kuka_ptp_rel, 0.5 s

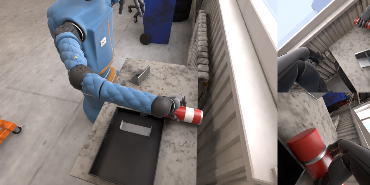R joints 105 53 -104 53 141 -63 -114, 688 -424 856, 47 0 -88, 0 100 0, 57, tips 17 8 124, 27 80 125, 6 82 124, -16 80 121. L joints 131 6 -65 115 92 -115 107, 365 -26 1109, 0 0 -100, -100 0 0, 96, tips 17 13 122, 29 -106 123, 6 -107 125, -18 -107 121. Torso joints 226. Camera 627 -788 1439, -19 59 -79, 97 26 -5

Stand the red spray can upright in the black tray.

R: PTP_REL {A1 4.15, A2 2.26, A3 0.86, A4 3.77, A5 -2.92, A6 -2.15, A7 4.55}
R: GRIP(42.3)
